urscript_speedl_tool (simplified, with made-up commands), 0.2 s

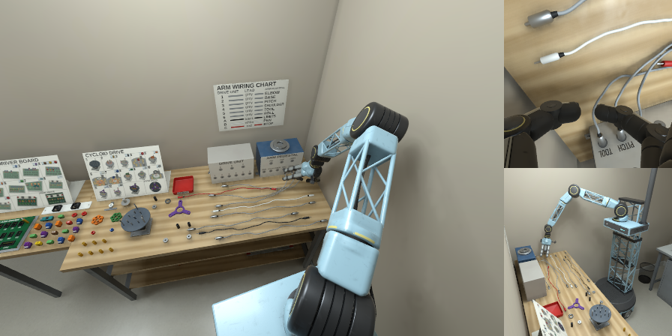R 322 993 870, -11 97 20, -97 -15 17, 17, tips 0 -22 158, 30 125 157, 0 19 160, -30 124 157. Base. Camera 1074, 0 71 70, 100 0 0

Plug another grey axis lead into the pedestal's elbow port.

speedl(in_tool([0.025, -0.006, -0.004, 0.13, -0.02, 0.72]), a=5)
rq_move(226)
set_thumb([0.000, 0.000, 0.000])
set_index([0.000, 0.000, 0.000])
set_middle([0.000, 0.000, 0.000])
set_ring([0.000, 0.000, 0.000])
set_base([0.000, 0.000, 0.00])
